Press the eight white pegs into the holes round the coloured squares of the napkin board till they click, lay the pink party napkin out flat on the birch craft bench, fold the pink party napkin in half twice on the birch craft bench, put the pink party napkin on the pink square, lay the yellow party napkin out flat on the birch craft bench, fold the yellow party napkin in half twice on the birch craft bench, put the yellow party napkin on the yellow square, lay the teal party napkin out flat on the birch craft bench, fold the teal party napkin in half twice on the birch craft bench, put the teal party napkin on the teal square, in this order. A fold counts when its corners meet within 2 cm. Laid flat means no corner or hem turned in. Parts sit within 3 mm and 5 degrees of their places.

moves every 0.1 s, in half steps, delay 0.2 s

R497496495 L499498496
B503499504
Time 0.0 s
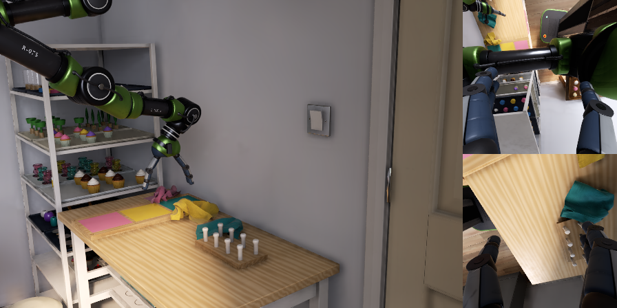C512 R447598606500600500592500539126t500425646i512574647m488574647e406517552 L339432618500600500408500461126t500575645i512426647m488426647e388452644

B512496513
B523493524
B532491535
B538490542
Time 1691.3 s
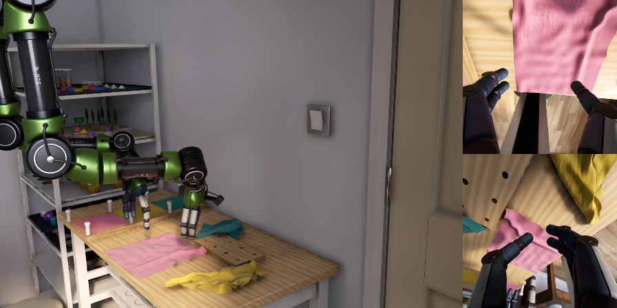C512 R468623564487599507480504402021t500480646i512518647m488518647e393553511 L424623593499600501559501419100t500560645i512442647m488442647e329553600

R496498499
hold
hold
R498502510502494498500t500492500i500508500m500508500
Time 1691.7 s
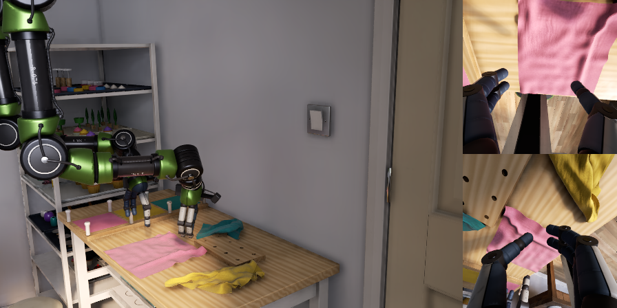C512 R466622563488599507480505402021t500480646i512518647m488518647e391553510 L424623595499600501559502419100t500560645i512442647m488442647e329553600

R498508520505486497500t500483500i500517500m500517500
R499514535507476495500t500476500i500524500m500524500
R499518545509468496500t500482500
R500518549511464496500
R499520549511462496500
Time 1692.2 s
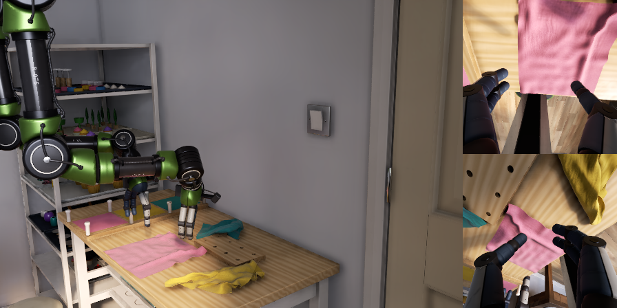C512 R466623566489599509487507401048t500466646i512532647m488532647e392553511 L424623595499600501559502419100t500560645i512442647m488442647e329553600

R499520549511462496500
R497520548511462496500
R497520548511462494500
R497520548511462494500
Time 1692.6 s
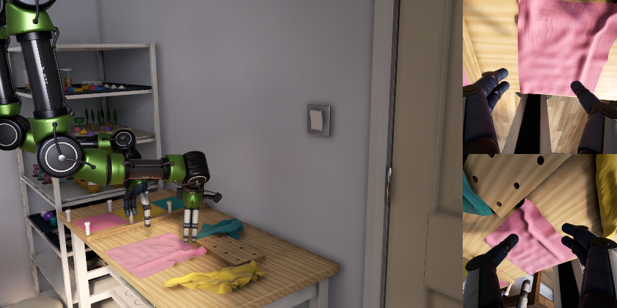C512 R466627575489599512509513401069t500456646i512543647m488543647e399553514 L424623595499600501559502419100t500560645i512442647m488442647e329553600

R497520546511464496500
R497522544511464496500
R499532538511466496500
R495540534511468496500
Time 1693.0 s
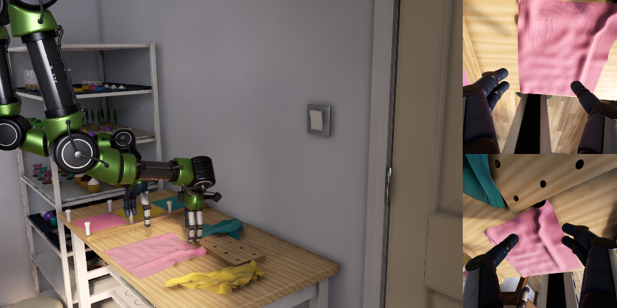C512 R466631583489598515531518407070t500456646i512543647m488543647e406552518 L424623595499600501559502419100t500560645i512442647m488442647e329553600

R497540526511474496500
R497534518509480498500
R498522510
R497510504502494498500
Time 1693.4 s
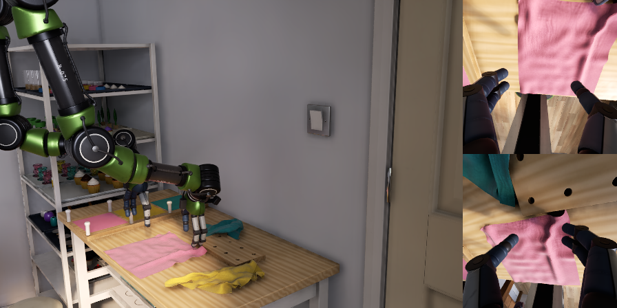C512 R466637589487597519548523415070t500456646i512543647m488543647e414550524 L424623595499600501559502419100t500560645i512442647m488442647e329553600

hold
hold
hold
hold
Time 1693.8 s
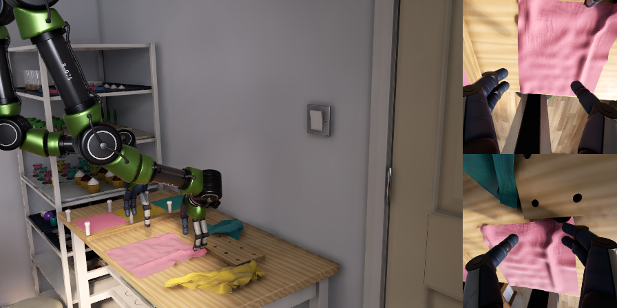C512 R466640590487597521552524418070t500456646i512543647m488543647e416549525 L424623595499600501559502419100t500560645i512442647m488442647e329553600

R498502500
R498506500
R500510500
R500512500
R500512500
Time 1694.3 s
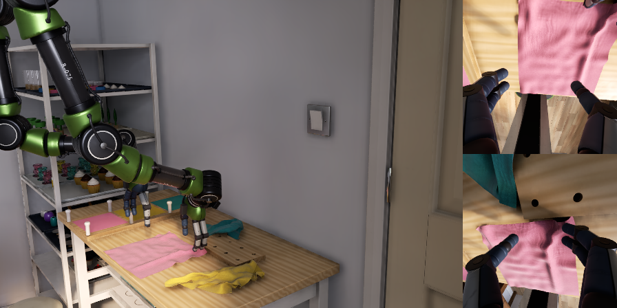C512 R466641590487597521552524418070t500456646i512543647m488543647e417549525 L424623595499600501559502419100t500560645i512442647m488442647e329553600

R498512500
R496512499
hold
hold
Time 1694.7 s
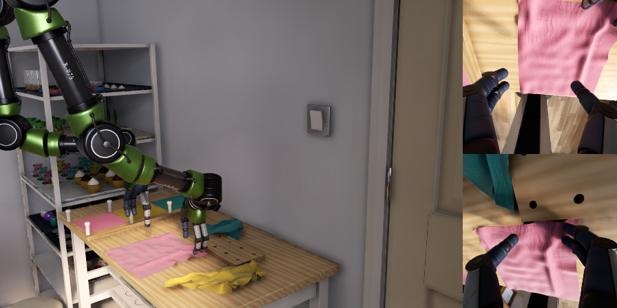C512 R466643591487597521552524418070t500456646i512543647m488543647e418549526 L424623595499600501559502419100t500560645i512442647m488442647e329553600

R498498500
hold
hold
hold
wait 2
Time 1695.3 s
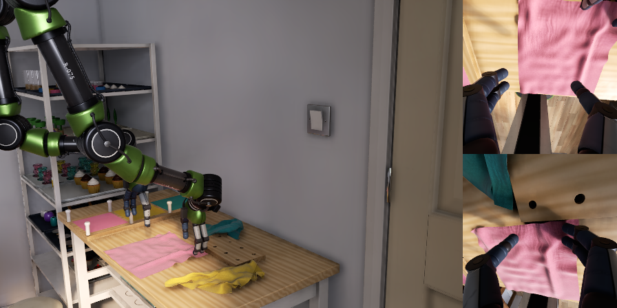C512 R466643591487597521553524418070t500456646i512543647m488543647e419548527 L424623595499600501559502419100t500560645i512442647m488442647e329553600

hold
R498500500
R498502500
hold
R498502498
R502502492
R503502486
R505504483
R506504481
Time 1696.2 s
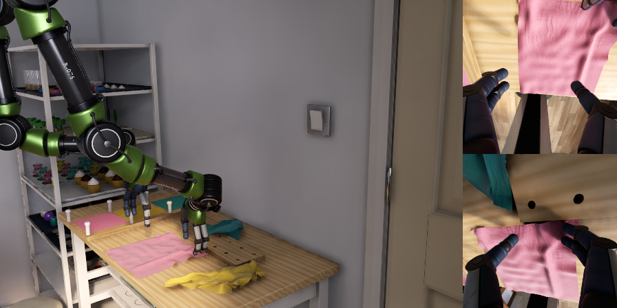C512 R466643590487597521553524418069t500456646i512542646m488542647e419548527 L424623595499600501559502419100t500560645i512442647m488442647e329553600

R508504481
R505504483m500503500
Ri500503501m500504500
Rm500505500
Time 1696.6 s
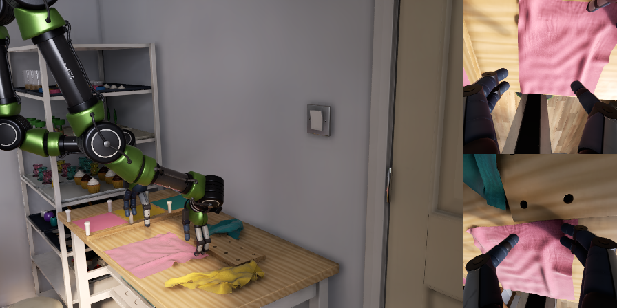C512 R467644587487597521553524418067t500456646i512541646m488540646e419548526 L424623595499600501559502419100t500560645i512442647m488442647e329553600

R499504496i500504501
Ri500505501m500506501
Ri500506501
R498498500500500500500
R498486500i500507500
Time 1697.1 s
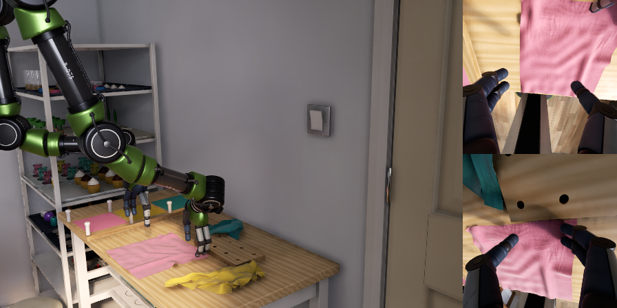C512 R468644587488597520553524418068t500456646i512540647m488542646e419548526 L424623595499600501559502419100t500560645i512442647m488442647e329553600

R496470497m500505500
R496454497i500502500m500501500
R496444497502500500500i500498500m500498500
R496456497i500497500m500497500
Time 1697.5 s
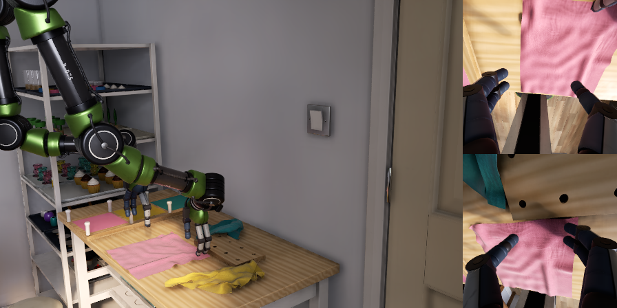C512 R468641587488597520553524418073t500456646i512547647m488546647e418549525 L424623595499600501559502419100t500560645i512442647m488442647e329553600

R498474500
Ri500498500
Rm500499500
hold
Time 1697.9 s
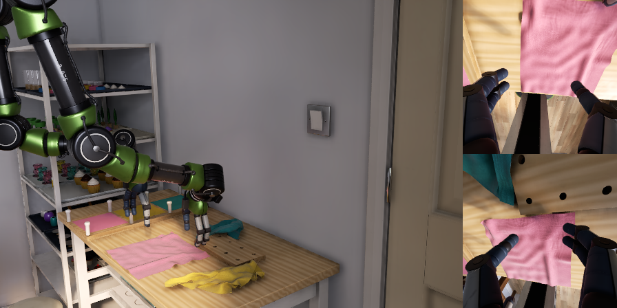C512 R468634586488597521553524419071t500456646i512544647m488544647e414550523 L424623595499600501559502419100t500560645i512442647m488442647e329553600

hold
B497500500
B486500500
B472500500
